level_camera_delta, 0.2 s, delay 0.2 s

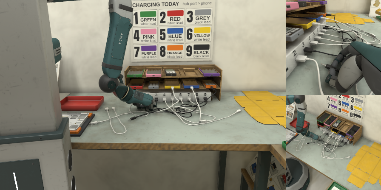R 8 361 987, 15 78 61, 97 0 -23, 0, tips 18 36 106, 19 55 108, 7 44 64. Base. Camera 1178, -1 29 96, 100 3 0

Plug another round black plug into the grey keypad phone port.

R510473502493495502501t501516490i503485490m500502498 B500500500
